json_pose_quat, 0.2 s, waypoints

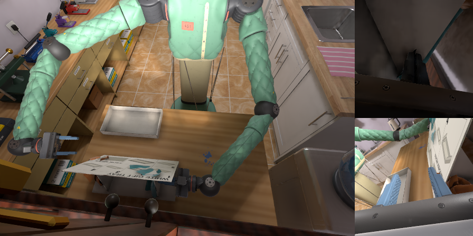R 803 -504 209, -16 97 -19, 95 10 -30, 54. L 894 -107 122, 0 -100 -5, 100 0 0, 2. Base. Camera 1025 19 868, -52 -10 -85, -11 99 -5
{"right": {"position": [0.803, -0.504, 0.209], "rotation": [0.544, -0.582, -0.505, -0.332], "gripper": 0.054}, "left": {"position": [0.894, -0.107, 0.122], "rotation": [0.486, 0.514, 0.511, -0.488], "gripper": 0.002}, "base": [0.000, 0.000, 0.000]}

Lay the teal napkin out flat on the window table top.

{"right": {"position": [0.843, -0.510, 0.203], "rotation": [0.578, -0.598, -0.435, -0.344], "gripper": 0.051}, "left": {"position": [0.894, -0.106, 0.123], "rotation": [0.486, 0.515, 0.511, -0.488], "gripper": 0.006}}
